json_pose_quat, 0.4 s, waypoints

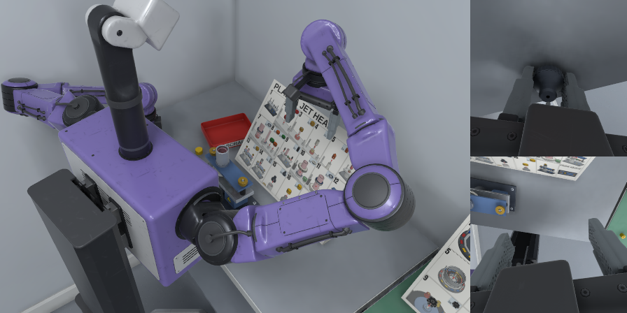R 400 -181 383, 0 0 -100, 19 -98 0, 94. L 299 367 23, 0 0 -100, -63 -78 0, 37. Base. Camera -257 -594 1014, 51 51 -70, 71 -71 0
{"right": {"position": [0.400, -0.181, 0.383], "rotation": [0.001, -0.995, -0.095, 0.000], "gripper": 0.094}, "left": {"position": [0.299, 0.367, 0.023], "rotation": [0.001, 0.942, -0.334, -0.001], "gripper": 0.037}, "base": [0.000, 0.000, 0.000]}

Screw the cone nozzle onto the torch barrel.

{"left": {"position": [0.321, 0.355, 0.049], "rotation": [-0.001, 0.999, -0.039, -0.004], "gripper": 0.027}}
